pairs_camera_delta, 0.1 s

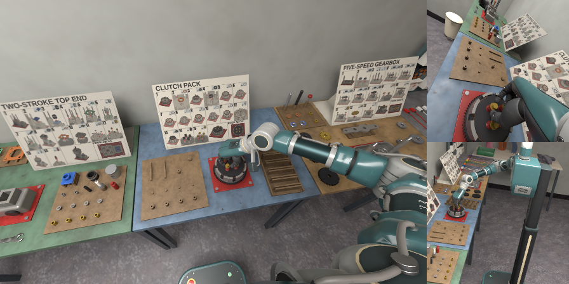R 57 88 717, 1 60 80, -96 -21 17, 9, tips 15 30 124, 16 64 125, 6 44 71, -10 41 63, -22 39 57. Base. Head -11 53. Camera 1527, 0 -60 -80

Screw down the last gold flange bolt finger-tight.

position x=+0 y=+0 z=+1 rotation rx=-0.1 ry=-12.7 rz=-16.8 grip=-1 thumb thumb_x=+0 thumb_y=+1 thumb_z=+0 index index_x=+0 index_y=-1 index_z=+0 middle middle_x=+0 middle_y=+0 middle_z=+1 ring ring_x=+0 ring_y=+0 ring_z=+1 little little_x=+0 little_y=+0 little_z=+1 | base forward=+0 left=+0 turn_left=+0.0
